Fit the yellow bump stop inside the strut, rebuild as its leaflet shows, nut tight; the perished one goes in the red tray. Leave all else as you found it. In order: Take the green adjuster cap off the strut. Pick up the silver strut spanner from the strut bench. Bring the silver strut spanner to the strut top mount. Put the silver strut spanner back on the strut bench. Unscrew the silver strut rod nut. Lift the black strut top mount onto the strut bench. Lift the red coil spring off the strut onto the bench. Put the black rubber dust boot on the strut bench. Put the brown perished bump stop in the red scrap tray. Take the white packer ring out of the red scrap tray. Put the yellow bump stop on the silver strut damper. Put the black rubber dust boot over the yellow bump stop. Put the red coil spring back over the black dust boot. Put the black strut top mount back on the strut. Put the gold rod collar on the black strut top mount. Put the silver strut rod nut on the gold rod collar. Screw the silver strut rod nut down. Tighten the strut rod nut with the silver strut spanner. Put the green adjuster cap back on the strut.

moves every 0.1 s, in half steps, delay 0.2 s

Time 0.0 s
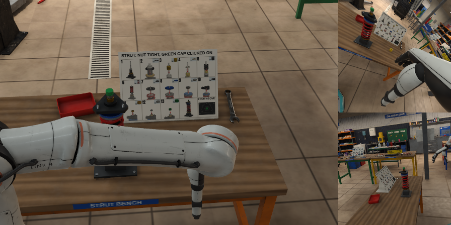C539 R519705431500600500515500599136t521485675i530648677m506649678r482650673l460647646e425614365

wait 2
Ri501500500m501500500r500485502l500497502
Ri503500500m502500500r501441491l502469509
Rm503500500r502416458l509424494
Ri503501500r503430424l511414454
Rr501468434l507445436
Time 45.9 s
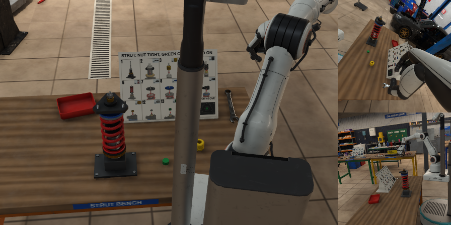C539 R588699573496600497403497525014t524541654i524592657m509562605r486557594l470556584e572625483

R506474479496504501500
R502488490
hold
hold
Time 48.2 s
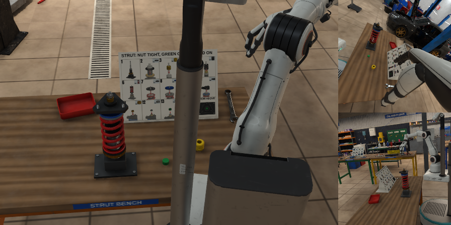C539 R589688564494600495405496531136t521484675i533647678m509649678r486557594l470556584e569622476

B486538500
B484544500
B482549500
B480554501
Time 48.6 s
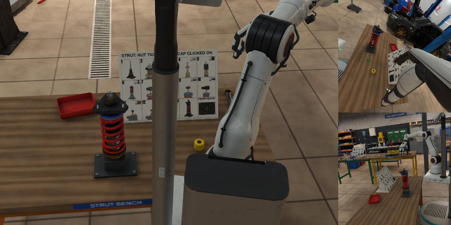C539 R576688561494600495405496531136t521484675i533647678m509649678r486557594l470556584e556622473

B479558501
B478561500
B477564500
B475567500
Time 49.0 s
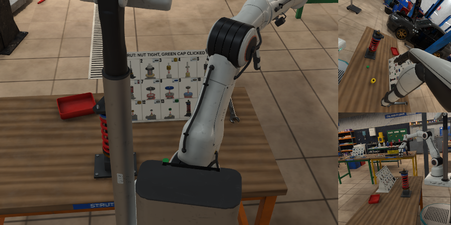C539 R552688556494600495405496531136t521484675i533647678m509649678r486557594l470556584e532622468

B475567500
B475567500
B476566501
B477564501
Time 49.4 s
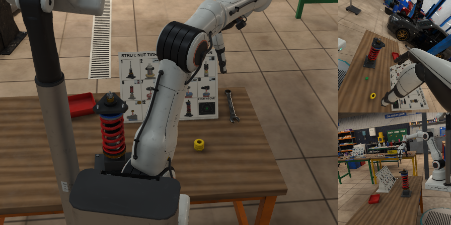C539 R522688550494600495405496531136t521484675i533647678m509649678r486557594l470556584e502622462

B477563500
B477561500
B479556500
B481552500
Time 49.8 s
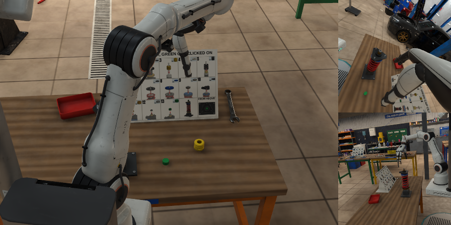C539 R492688544494600495405496531136t521484675i533647678m509649678r486557594l470556584e472622456

B483546500
B485541501
B488534501
B490528500
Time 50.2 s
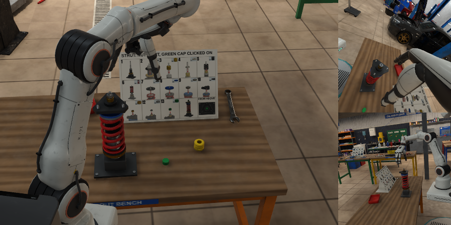C539 R468688538495600495405496531136t521484675i533647678m509649678r486557594l470556584e448622450

B492522500
B494515500
hold
hold
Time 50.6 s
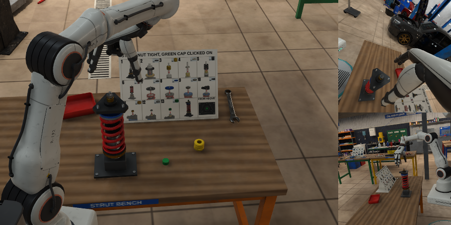C539 R455688536495600495405496531136t521484675i533647678m509649678r486557594l470556584e435622448

hold
hold
hold
hold
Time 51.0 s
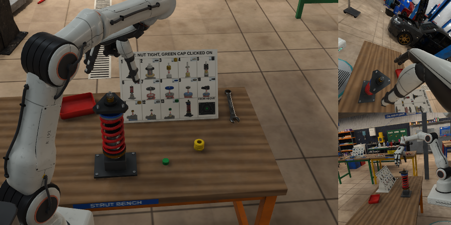C539 R453688535494600495405496531136t521484675i533647678m509649678r486557594l470556584e434622447

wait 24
R498512498t500508501i500497500m500497500
R498526498t500514501i500492500m500491500
R498534500t500516501i500490500m500487500
R500534500t500513500m500488500
